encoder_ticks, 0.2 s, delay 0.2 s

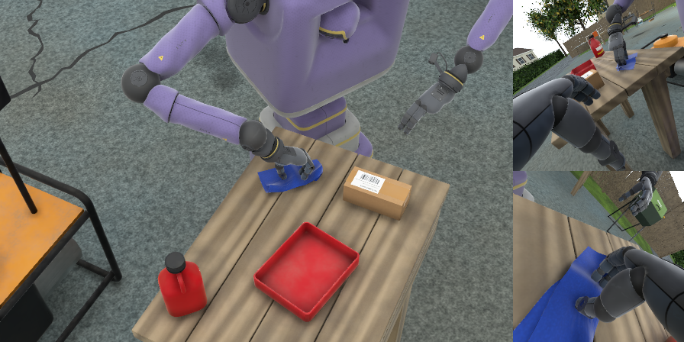R joints 21 76 -46 122 81 -38 -43, 354 -288 817, 11 -3 -99, 29 96 1, 32, tips 27 15 105, 26 63 106, 7 63 106. L joints 102 34 -133 108 10 7 84, 410 54 867, -15 -32 -94, -34 91 -26, 83, tips 17 11 104, 26 -92 107, 7 -92 107. Torso joints 329. Camera 1289 -881 2112, -58 30 -75, 52 85 -6
2286,2912,1528,3440,2966,1612,1560,32,27,15,105,26,63,106,7,63,106,3211,2434,537,3281,2159,2129,3000,83,17,11,104,26,-92,107,7,-92,107,329

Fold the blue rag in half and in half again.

2284,2908,1525,3435,2964,1611,1556,0,27,34,104,26,48,105,7,48,105,3212,2433,537,3281,2159,2129,3001,83,17,11,104,26,-92,107,7,-92,107,329
